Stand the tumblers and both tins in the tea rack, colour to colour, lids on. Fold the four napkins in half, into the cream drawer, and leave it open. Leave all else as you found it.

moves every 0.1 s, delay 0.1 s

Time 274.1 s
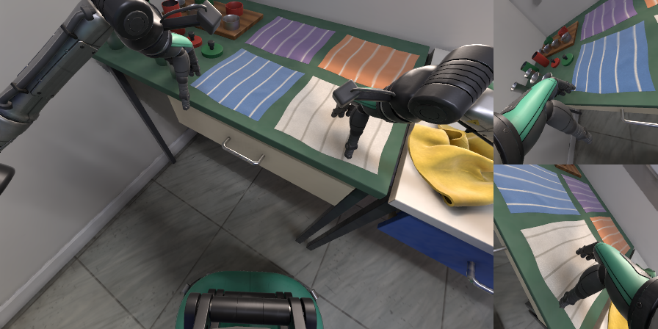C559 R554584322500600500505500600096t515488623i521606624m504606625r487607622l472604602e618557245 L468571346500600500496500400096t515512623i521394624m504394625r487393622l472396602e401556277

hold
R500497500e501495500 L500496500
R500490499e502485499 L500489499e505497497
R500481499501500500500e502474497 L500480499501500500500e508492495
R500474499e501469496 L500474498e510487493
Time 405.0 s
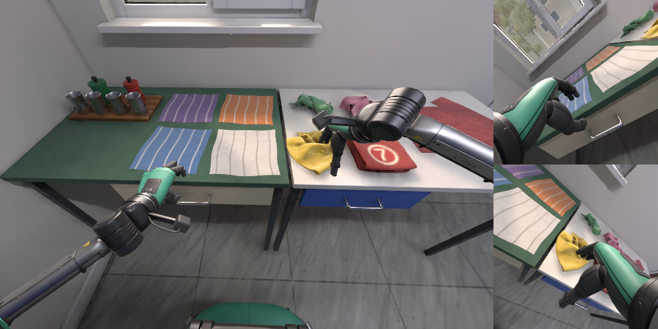C549 R555592339500600500505500600096t515488623i521606624m504606625r487607622l472604602e617556258 L450618329504585553495553415045t516481624i524422625m506421624r490460565l479461558e390581219

L491547494513498500500t500487498i499508499m500507499r500500498l500500499
L494542496512498500500t500499500i500503500m500503500r500500501l500500501
L496538499510498500500t500498500i500502500m500502500r500500501l500500501e551525475
L497537503507499500500t500505501i501499501m500499501e533518494
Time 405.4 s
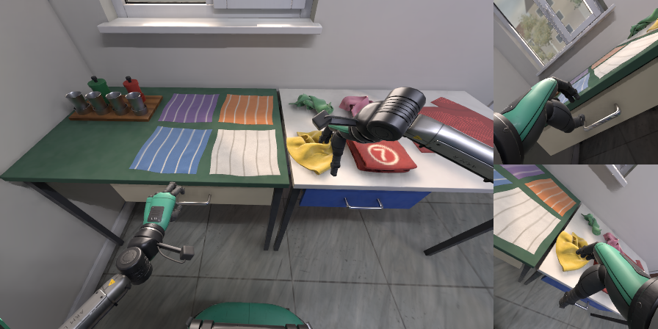C549 R555592339500600500505500600096t515488623i521606624m504606625r487607622l472604602e617556258 L447635327503575566498566425036t515477624i523426625m506425624r490460566l479461559e409592204

L498531509t500501500e512511512
L498526512503500500500t500502500e501508519
L498519511503500500500i500501500m500502501e497505518
L499513507m500502500
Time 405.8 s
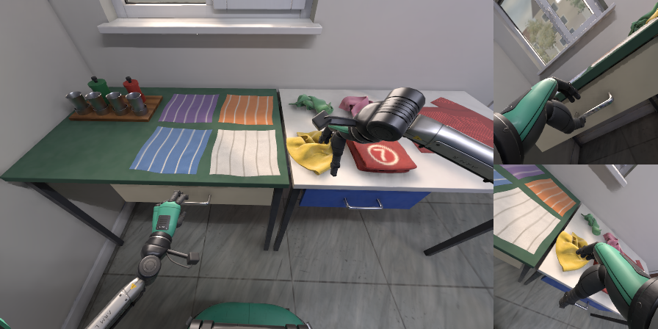C549 R555592339500600500505500600096t515488623i521606624m504606625r487607622l472604602e617556258 L446646331503572570498570428038t515479624i524426626m506425625r490460566l479461560e412595208

L499506504
hold
hold
L500500500
L500503502
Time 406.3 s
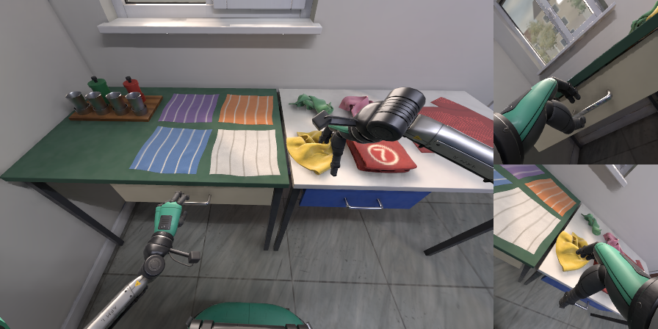C549 R555592339500600500505500600096t515488623i521606624m504606625r487607622l472604602e617556258 L446648333503571570498570429037t515479624i524427626m506427625r490460566l479461560e412596212

L500507505
L500510508
L501510509
L500509508
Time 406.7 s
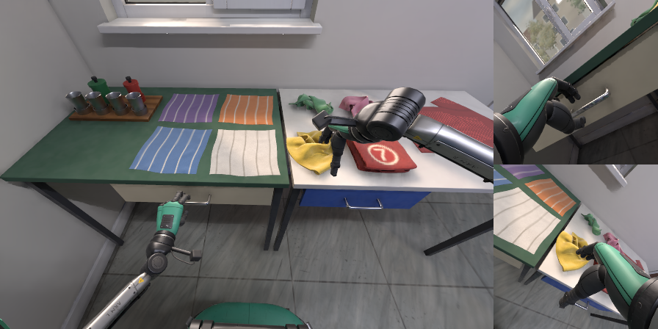C549 R555592339500600500505500600096t515488623i521606624m504606625r487607622l472604602e617556258 L446651335503571570498570429037t515479624i524427626m506427625r490460566l479461560e412597214

L501507505
L500504503
hold
L500500500
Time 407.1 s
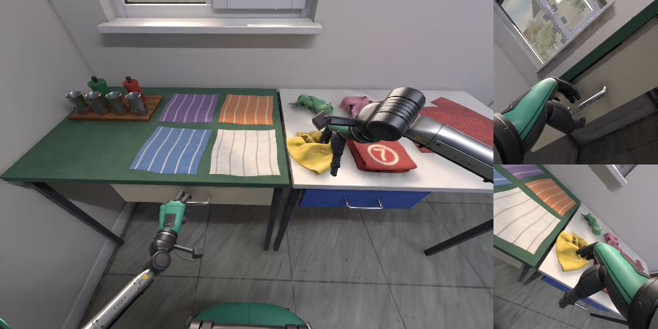C549 R555592339500600500505500600096t515488623i521606624m504606625r487607622l472604602e617556258 L446654337503571570498570429037t515479624i524427626m506427625r490460566l479461560e413598218

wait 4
L501502501
L501504502
L500504503
L500503504
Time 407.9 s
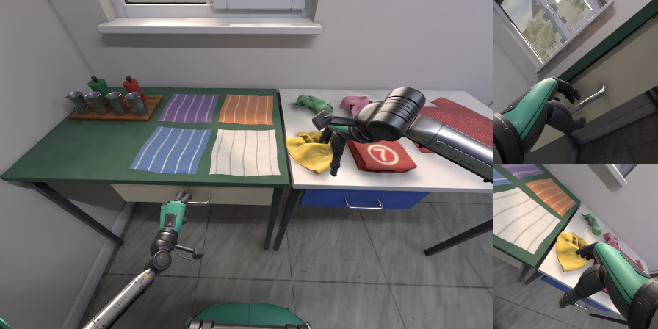C549 R555592339500600500505500600096t515488623i521606624m504606625r487607622l472604602e617556258 L447654337503571570498570429037t515479624i524427626m506427625r490460566l479461560e413598219

L500503504
L500504504
hold
hold
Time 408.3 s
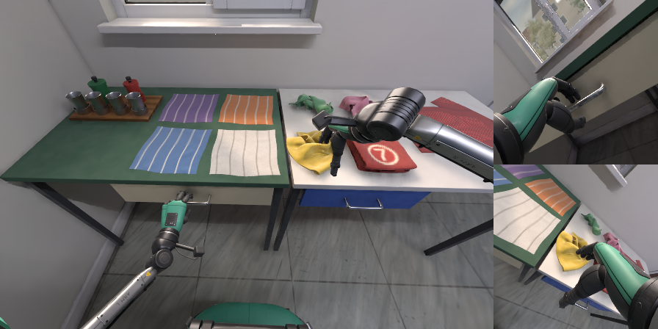C549 R555592339500600500505500600096t515488623i521606624m504606625r487607622l472604602e617556258 L447656339503571570498570429037t515479624i524427626m506427625r490460566l479461560e413599221

hold
Lt500499501i500504500m500502501
Lt500497501i500506500m500505500
Lt500496500i500506500m500505500
Lt500495500i500506500m500506500
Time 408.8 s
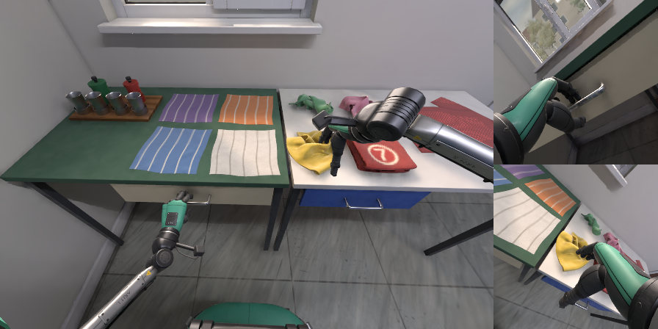C549 R555592339500600500505500600096t515488623i521606624m504606625r487607622l472604602e617556258 L447656339503571570498570429033t515478625i524430626m506429626r490460566l479461560e413599221

Lt500495500i500506500m500505500
Lt500496500i500506500m500505500
Lt500495500i500506500m500506500
Lt500495500i500506500m500505500
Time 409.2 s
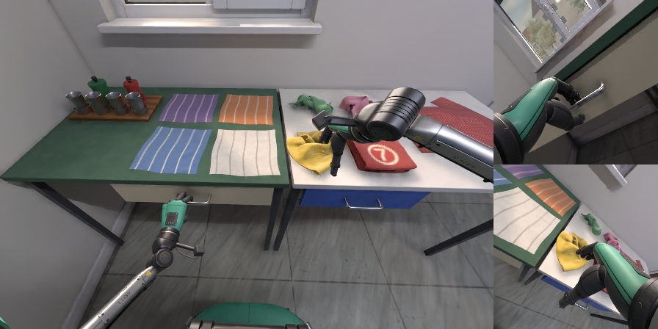C549 R555592339500600500505500600096t515488623i521606624m504606625r487607622l472604602e617556258 L447656339503571570498570429020t515472625i524438626m506436625r490460566l479461560e413599221

Lt500495500i500502500m500506500
Lt500495500m500506500
Lt499495500i499500499m500501499
Lt499495500
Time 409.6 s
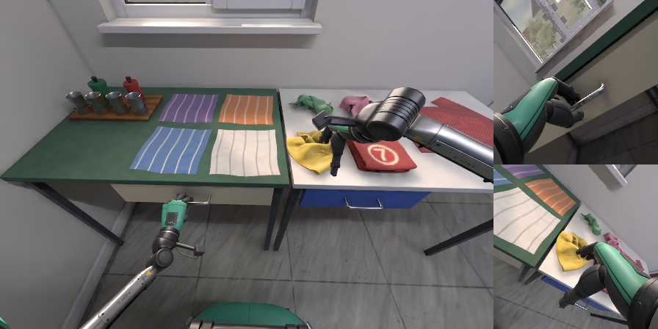C549 R555592339500600500505500600096t515488623i521606624m504606625r487607622l472604602e617556258 L446656339503571570498570429010t516466625i524441626m506441626r490460566l479461560e413599221

Lt500495500
Lt500494500
Lt500497499i500502499m500502499
Lt501488495i499507498m500507497r500499498l500500498
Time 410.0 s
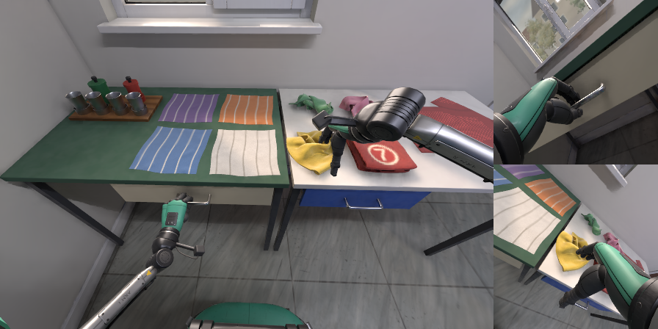C549 R555592339500600500505500600096t515488623i521606624m504606625r487607622l472604602e617556258 L447656339503571570498570429005t515460625i524440626m506440626r490460566l479461560e413599221

Lt503477488i498513495m499513494r500500497
Lt504470483i497517493m499517491r500500497l501500497
Lm499515492r500500497
Lt504474486i497515494r500500497l501499498
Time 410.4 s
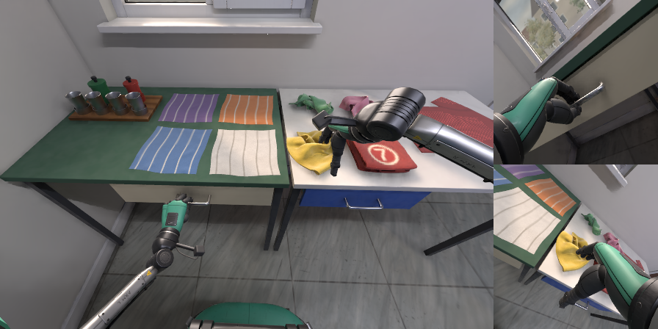C549 R555592339500600500505500600096t515488623i521606624m504606625r487607622l472604602e617556257 L447657339503572570498570428000t516454622i523444624m506446623r490460563l479461557e413599221

Lm499510495r500500497l500500498
Lr500500497l500500498
Li498514494l500500498
Lt504474486m500510494r500499497l500499498
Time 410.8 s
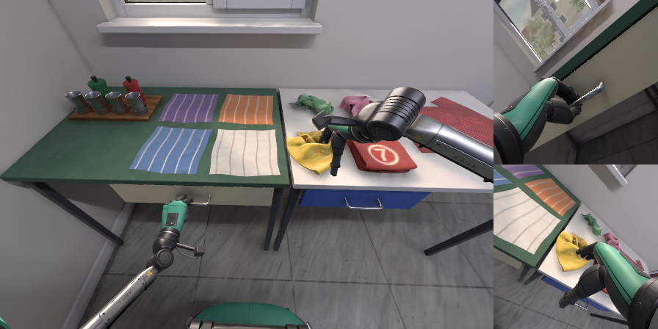C549 R555592339500600500505500600096t515488623i521606624m504606625r487607622l472604602e617556257 L447657339503572570498570428000t515454622i523445624m505447623r490460560l479460555e413599221

L500495498
L500495496
L501495491r499499499l500499498
L500495484
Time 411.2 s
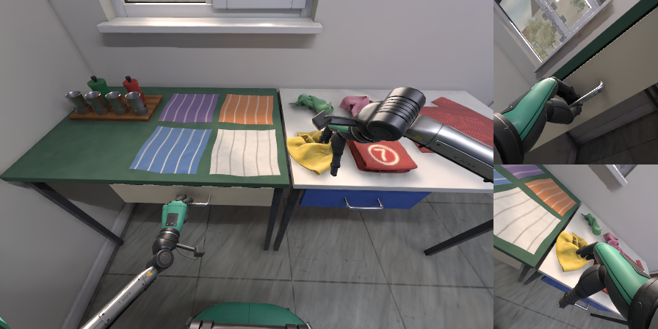C549 R555592339500600500505500600096t515488623i521606624m504606625r487607622l472604602e617556257 L447657338503571570498570429000t516455622i524445624m506447623r490459557l478459552e413599220

L500495478
L501496474t503473486r500498499
L501496472
L500496471
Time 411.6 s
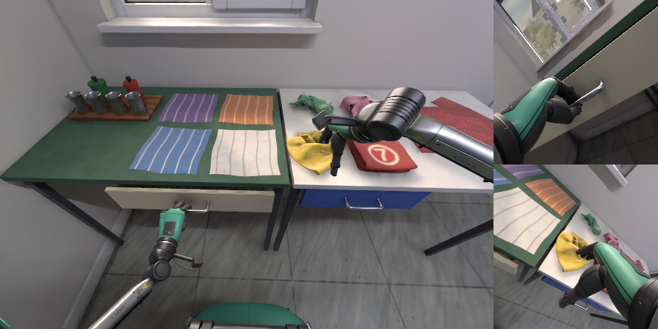C549 R555592339500600500505500600096t515488623i521606624m504606625r487607622l472604602e617556257 L446657329503571570498570429000t515455622i524445624m506447623r490457556l478458551e411596214

L500496470
L500496471e493490481
L500496471e494490481
L500496472e494490483
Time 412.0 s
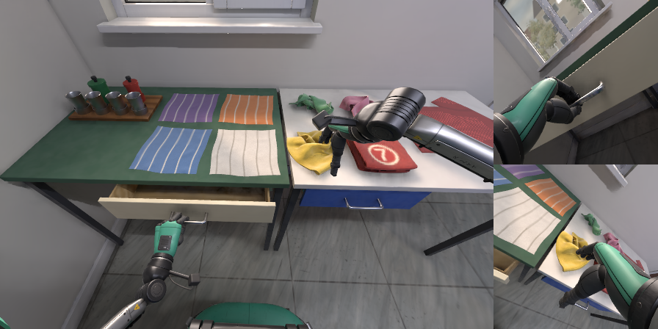C549 R555592339500600500505500600096t515488623i521606624m504606625r487607622l472604602e617556257 L446657319503571570498570429000t515455622i524445624m506447623r490457556l478458551e408592208

L500496472e493489485
L499496472e493488486
L499496471e492487485
L499495471e493487486
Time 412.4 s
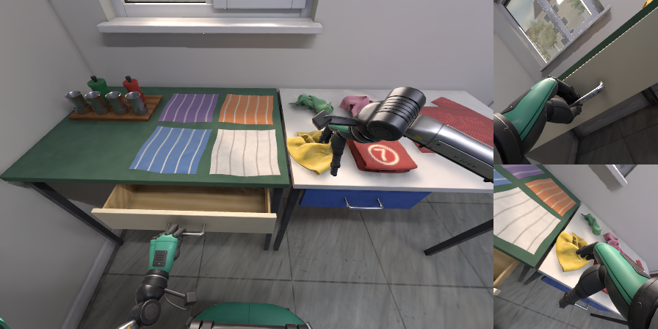C549 R555592339500600500505500600096t515488623i521606624m504606625r487607622l472604602e617556257 L446657310503571570498570429000t515455623i524445624m506447623r490457556l478458551e406590204

L499495471e493487486
L499495472
L499494472
L499494472
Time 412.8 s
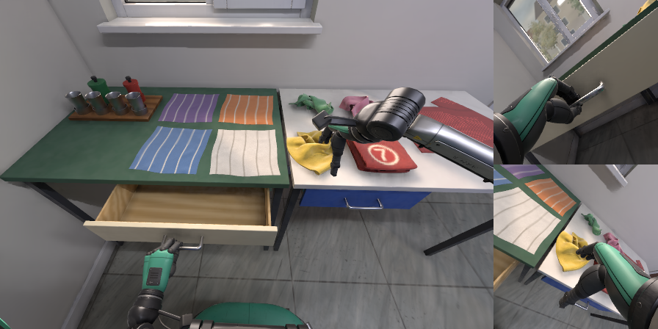C549 R555592339500600500505500600096t515488623i521606624m504606625r487607622l472604602e617556257 L445657298503571570498570429000t516455623i524445624m506447623r490457556l478458551e403584198

L499494474
L499495478t504472484m500510494
L499495485
hold
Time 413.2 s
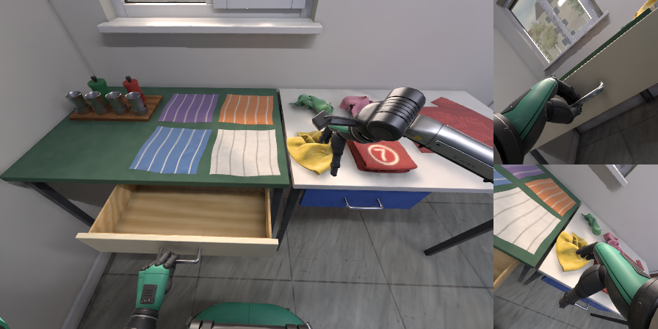C549 R555592339500600500505500600096t515488623i521606624m504606625r487607622l472604602e617556257 L445657290503571570498570429000t516455623i524446624m507448623r490457556l478458551e401581196

hold
hold
L501495493
L502495488
L502495483
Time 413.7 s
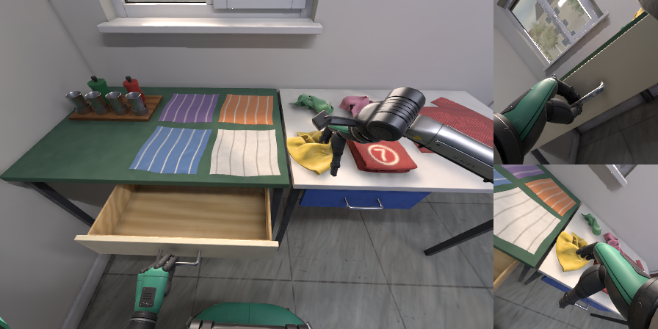C549 R555592339500600500505500600096t515488623i521606624m504606625r487607622l472604602e617556257 L445657289503571570498570429000t517456623i524446624m508448623r490457556l478458551e401580195

L502496482
L502496481
L502496481
L501497480
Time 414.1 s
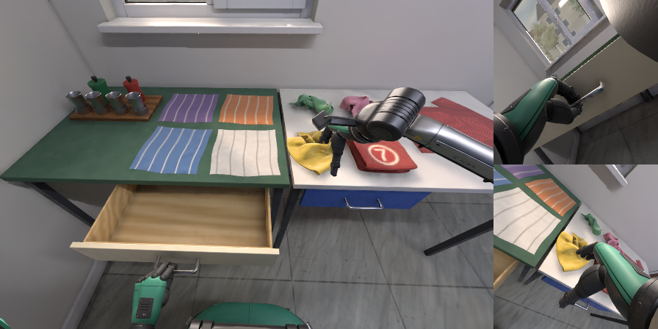C549 R555592339500600500505500600096t515488623i521606624m504606625r487607622l472604602e617556257 L445657284503571570498570429000t516456623i524446624m508448623r490457556l478458551e401579194

L501498479
L501499479e500493492
L502499480
L502500483
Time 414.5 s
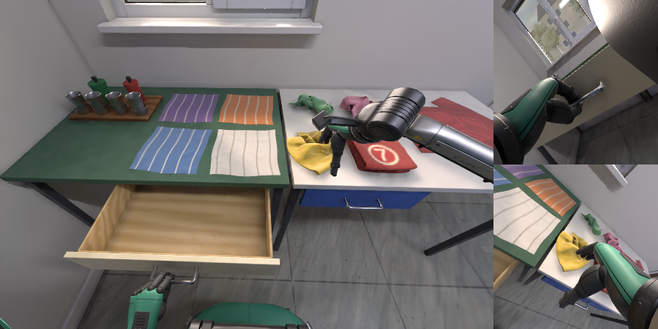C549 R555592339500600500505500600096t515488623i521606624m504606625r487607622l472604602e617556257 L444657276503571571498571429000t516455622i524446624m508448623r490457556l478458551e400576191

L503500488
L503500492t503472485i496514494m497511494
hold
hold
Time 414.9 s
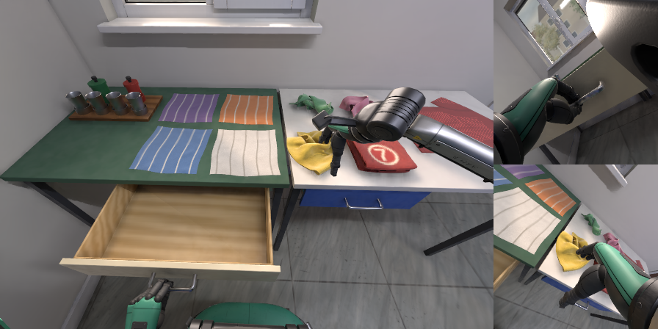C549 R555592339500600500505500600096t515488623i521606624m504606625r487607622l472604602e617556258 L444657274503571571498571429000t516454622i523446624m508448623r490457556l478458551e400576191

hold
hold
L500499500500500500500
hold
hold
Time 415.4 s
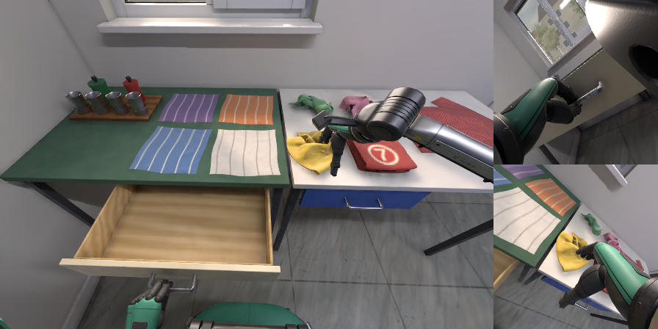C549 R555592339500600500505500600096t515488623i521606624m504606625r487607622l472604602e617556258 L444658274503570571498571430000t515454622i521446624m506449623r490457556l478458551e400576191

hold
L500500500500500500500
Lt505472485
hold
hold
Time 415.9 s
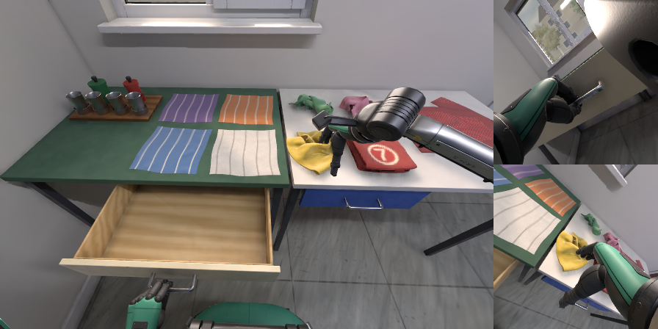C549 R555592339500600500505500600096t515488623i521606624m504606625r487607622l472604602e617556258 L444658274503570571498571430000t515454622i522446624m506449623r490457556l478458551e400576191

hold
Lt502486493i500507497m499505497
Lt500501500i500501500m500501500
Li500499500m500499500
Lt500501500i499498500m501498500
Lt500506500i500495500m500494500r500501502l500501501
Lt500513501i501488501m500488501r500504504l501503503
Lt499519501i502483501m500483502r500501505l501502505
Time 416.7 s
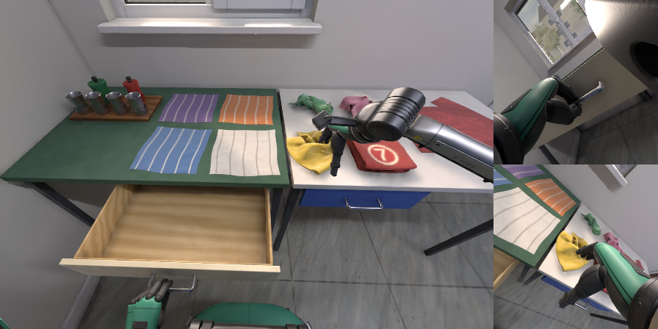C549 R555592339500600500505500600096t515488623i521606624m504606625r487607622l472604602e617556258 L444658274503570571498571430002t515460623i522442624m506444623r490458557l478459551e400576191

Lt500518501i501485501m500484502r500501503
Li501492500r500500502l500500502
Li501498500r500500502l500500502
Lr500500502
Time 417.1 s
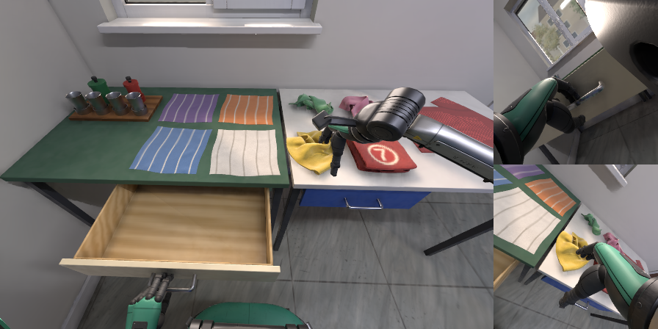C549 R555592339500600500505500600096t515488623i521606624m504606625r487607622l472604602e617556258 L444658274503570571498571430037t515478624i523425625m506427625r490459561l479461556e400576191

Lr500500502l500500502
Lr500500502
Lr500500502l500500502
Lr500500502l501500502
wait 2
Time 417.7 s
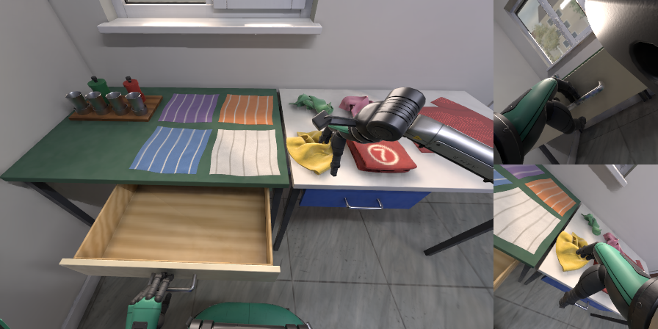C549 R555592339500600500505500600096t515488623i521606624m504606625r487607622l472604602e617556258 L444658274503570571498571430039t515480624i524425625m506426625r490459566l479461560e400576191

L501495493
L501491486499500501500
L500487483
L498485488
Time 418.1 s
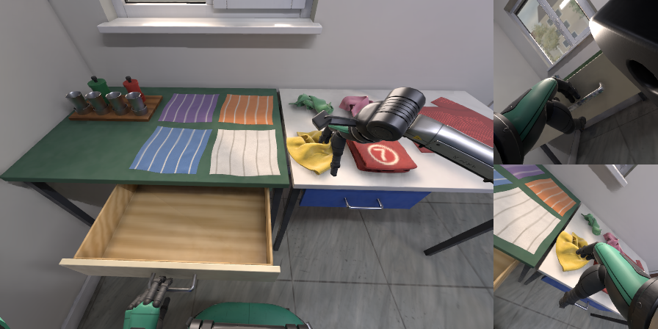C549 R555592339500600500505500600096t515488623i521606624m504606625r487607622l472604602e617556258 L444655270502571570498570429040t515480624i524425625m506426625r490459566l479461560e399572189

L498482493
L497481498
L497483499
L497487499
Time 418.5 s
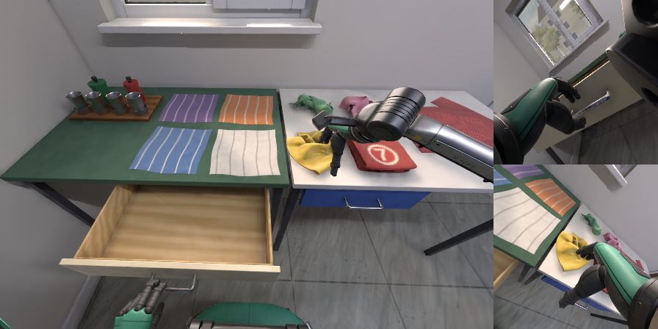C549 R555592339500600500505500600096t515488623i521606624m504606625r487607622l472604602e617556258 L443648268502571570498570429040t515480624i524425625m506426625r490459566l479461560e396568188

L499492499
hold
hold
hold
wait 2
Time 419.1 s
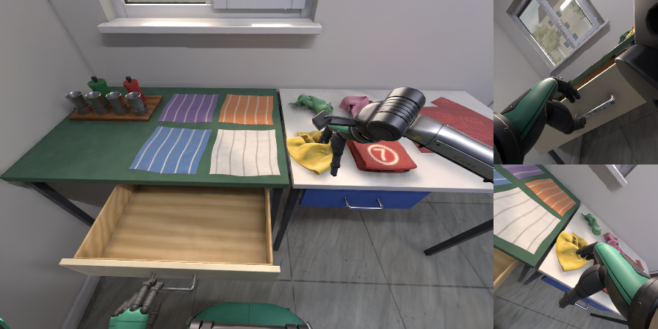C549 R555592339500600500505500600096t515488623i521606624m504606625r487607622l472604602e617556258 L443646268502571570498570429040t515480624i524425625m506426625r490459566l479461560e394565188

R499500500500500501500
R497500501500502503500
R494500501500503506500
R489501502500505510500
R486501502500507514500
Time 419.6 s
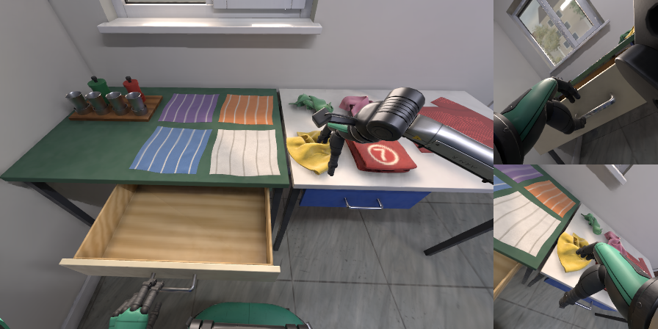C549 R553592340494600500507500600096t515488623i521606624m504606625r487607622l472604602e617557258 L443646268502571570498570429040t515480624i524425625m506426625r490459566l479461560e394565188

R483501503499509518500
R480499504499511522500
R478498505498513526500
R477496506496515529500
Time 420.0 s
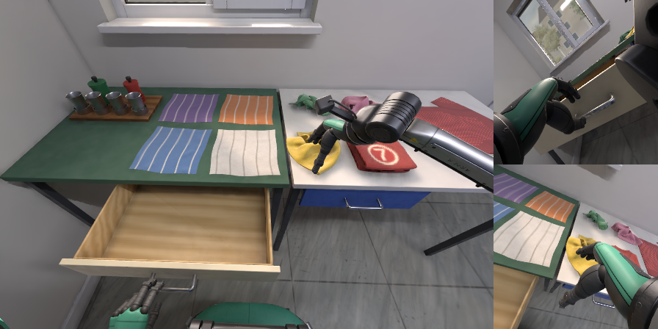C549 R544592341468595502520505598096t515488623i521606624m504606625r487607622l472604602e616559257 L443646268502571570498570429040t515480624i524425625m506426625r490459566l479461560e394565188

R476493507495517532500
R475490507493519536500
R476488508491520540500
R477484510488521544500
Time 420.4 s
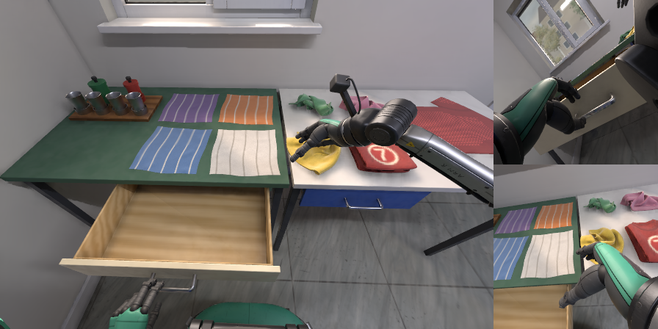C549 R533588344430571508536526589096t515488623i521606624m504606625r487607622l472604602e614564256 L443646268502571570498570429040t515480624i524425625m506426625r490459566l479461560e394565188

R477479511486522548500
R478472512482522553500e492517494
R478464513478520559500e491515497
R478453515474517567500e489514502
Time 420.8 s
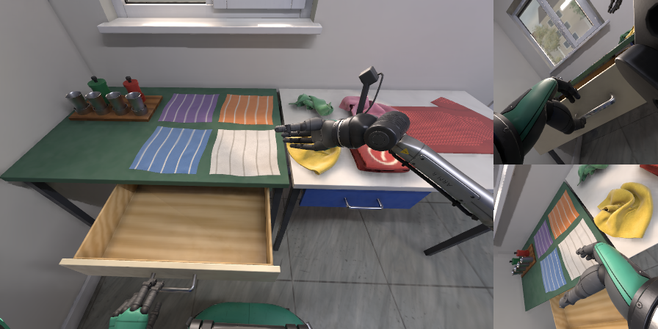C549 R521574350404504527521573565096t515488623i521606624m504606625r487607622l472604602e610573253 L443646268502571570498570429040t515480624i524425625m506426625r490459566l479461560e394565188

R479445517471513572500e486513507
R482441518470508572500e485509513
R486442519471504567500e484505518
R489449520472501562500e484501522
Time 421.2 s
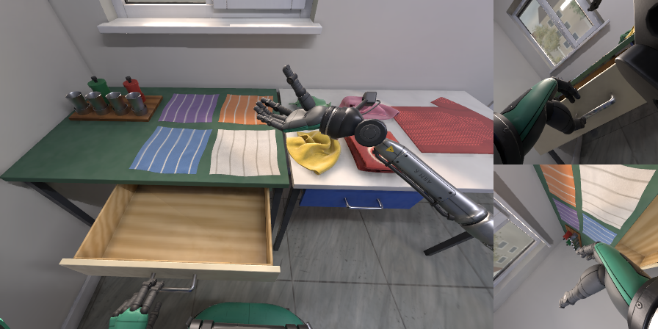C549 R516552358434443549456582536096t515488623i521606624m504606625r487607622l472604602e606577256 L443646268502571570498570429040t515480624i524425625m506426625r490459566l479461560e394565188

R490457521473500557500e484497525
R491467524472499552500e484494527
R491477526471500547500e483491527
R493486528469501544500e483488527
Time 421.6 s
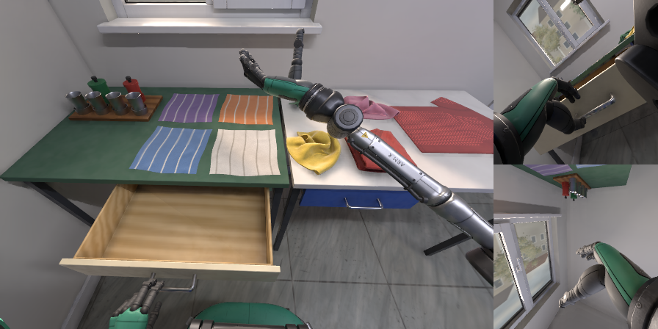C549 R515535368486435574407535512096t515488623i521606624m504606625r487607622l472604602e599576266 L443646267502571570498570429040t515480624i524425625m506426625r490459566l479461560e394565188

R496497529467504540500e484486526
R501508530466507538500e485485525
R508516531464511538500e485484522
R516524529463514538500e485485519
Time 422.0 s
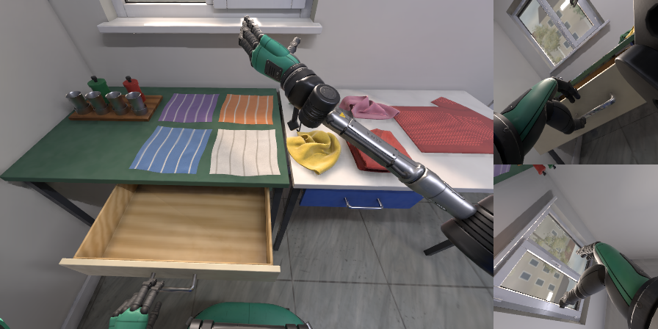C549 R515537381519476595403484516096t515488623i521606624m504606625r487607622l472604602e593571276 L443646267502571570498570429040t515480624i524425625m506426625r490459566l479461560e394565188

R522532523462518538500e486489515
R526538516463520537500e488493513 L500500500
R526540508464521536500e488495510
R523542500464522534500e489497508
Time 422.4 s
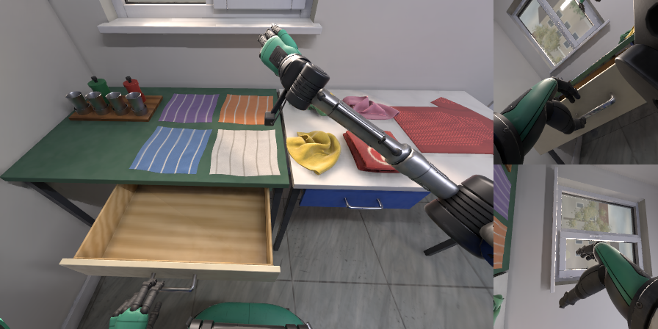C549 R525553389538541583429455554096t515488623i521606624m504606625r487607622l472604602e587567282 L443646268502571570498570429040t515480624i524425625m506426625r490459566l479461560e394565188

R518540493465521531500e489497507
R511537488467518528500e490498506
R505530485471515524500e491498505
R499524484475511520500e492499504
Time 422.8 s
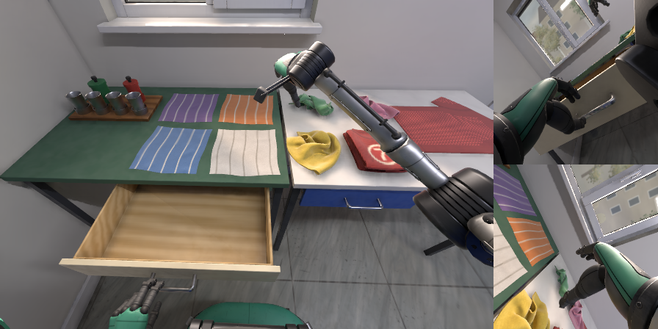C549 R531571385527586542467467589096t515488623i521606624m504606625r487607622l472604602e583566285 L443646268502571570498570429040t515480624i524425625m506426625r490459566l479461560e394565188

R497519484478508517500e493499503
R495514485481506514500e494499503
R495510487484505512500e495498503
R495507489487503509500
